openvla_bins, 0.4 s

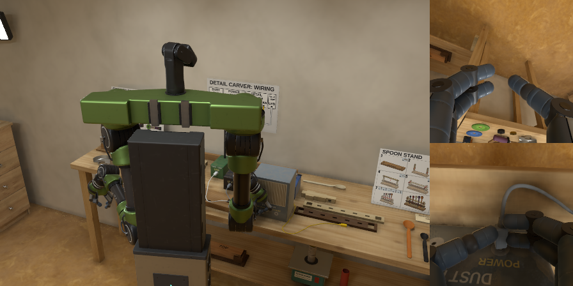R 223 357 1961, 9 87 48, -96 -5 29, 5, tips 0 -12 127, 12 10 130, -12 11 131. L -533 293 1866, 2 73 68, -100 -1 3, 15, tips 0 17 145, 12 -16 146, -12 -16 146. Base. Camera 2030, 0 -91 -42

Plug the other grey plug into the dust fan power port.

130 126 131 128 128 128 0 128 128 128 128 128 128 128 128 128 128 128 128 128 128 128 32 128 128 128 128 128 128 128 128 128 128 128 128
